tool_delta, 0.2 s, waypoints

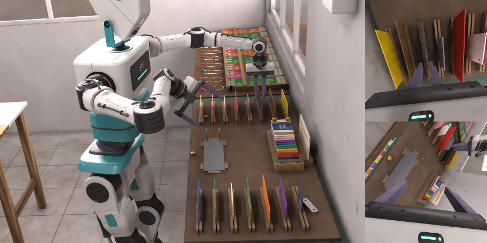R 46 807 1633, 61 71 35, 61 -70 36, 128. L 305 955 2057, 0 100 0, -100 0 5, 21. Base. Camera 1039, -3 46 89, 100 7 0

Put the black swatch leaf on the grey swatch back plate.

R500500500 L500500500500500500480 B500500500
